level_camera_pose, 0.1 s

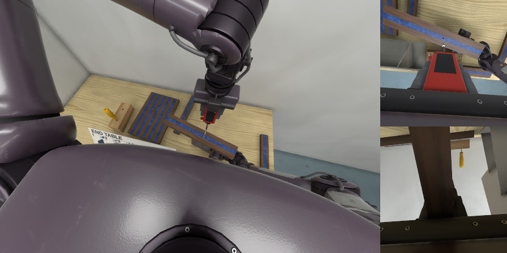R 62 677 232, -87 -1 49, -49 0 -87, 22. L 67 362 220, 0 100 0, 97 0 -23, 42. Base. Camera 789, 0 90 43, 100 0 0
R515669308413499549451500413022 L517590305500600500597500477042 B500500500

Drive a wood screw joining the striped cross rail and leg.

R515670308412500548452499412000 L517593305500600500597500477032
